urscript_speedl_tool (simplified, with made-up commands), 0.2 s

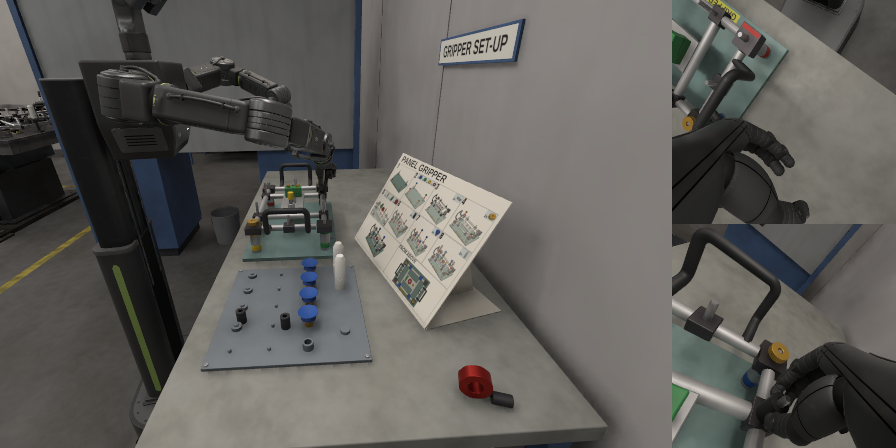R -52 364 1089, -3 100 6, 21 -5 98, 12, tips 13 28 104, 20 53 105, 5 51 105, -8 36 47, -18 35 43. L -197 274 1365, 15 69 70, -6 -71 71, 32, tips 12 -17 104, 20 -61 106, 5 -62 105, -8 -34 55, -18 -33 50. Base. Camera 477, 0 43 90, 100 1 0

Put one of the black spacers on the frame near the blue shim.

right: speedl(in_tool([-0.003, 0.000, -0.026, 0.00, 0.00, 0.00]), a=5)
right: rq_move(219)
right: set_thumb([-0.010, -0.041, 0.010])
right: set_index([0.005, 0.035, 0.010])
right: set_middle([0.000, 0.020, 0.005])
right: set_ring([0.000, 0.000, 0.000])
right: set_little([0.000, 0.000, 0.000])
left: speedl(in_tool([0.000, 0.000, 0.000, 0.00, 0.00, 0.00]), a=5)
left: rq_move(153)
left: set_thumb([0.000, 0.000, 0.000])
left: set_index([0.000, 0.000, 0.000])
left: set_middle([0.000, 0.000, 0.000])
left: set_ring([0.000, 0.000, 0.000])
left: set_little([0.000, 0.000, 0.000])
set_base([0.000, 0.000, 0.00])
